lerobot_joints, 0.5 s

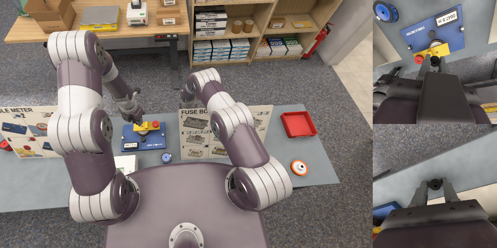R joints -17 82 3 70 0 24 -153, 503 -54 17, 0 0 -100, -18 -98 0, 39. L joints 2 44 12 111 0 13 148, 420 199 168, 0 0 -100, 50 87 0, 23. Torso joints 850. Base. Camera 8 -4 906, 46 -4 -89, -8 -100 0
{"right_j1.pos": -16.9, "right_j2.pos": 81.9, "right_j3.pos": 3.5, "right_j4.pos": 70.3, "right_j5.pos": 0.0, "right_j6.pos": 24.4, "right_j7.pos": -152.8, "right_grip.pos": 41, "left_j1.pos": 1.6, "left_j2.pos": 44.0, "left_j3.pos": 11.7, "left_j4.pos": 110.8, "left_j5.pos": 0.4, "left_j6.pos": 13.5, "left_j7.pos": 148.2, "left_grip.pos": 25, "t1.pos": 849.6, "forward.pos": 0.0, "left.pos": 0.0, "turn_left.pos": 0.0}

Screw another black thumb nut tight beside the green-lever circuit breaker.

{"right_j1.pos": -17.2, "right_j2.pos": 80.1, "right_j3.pos": 3.7, "right_j4.pos": 71.7, "right_j5.pos": 0.0, "right_j6.pos": 24.6, "right_j7.pos": -152.5, "right_grip.pos": 0, "left_j1.pos": 1.6, "left_j2.pos": 44.0, "left_j3.pos": 11.8, "left_j4.pos": 110.8, "left_j5.pos": 0.4, "left_j6.pos": 13.4, "left_j7.pos": 148.2, "left_grip.pos": 1, "t1.pos": 849.6, "forward.pos": 0.0, "left.pos": 0.0, "turn_left.pos": 0.0}
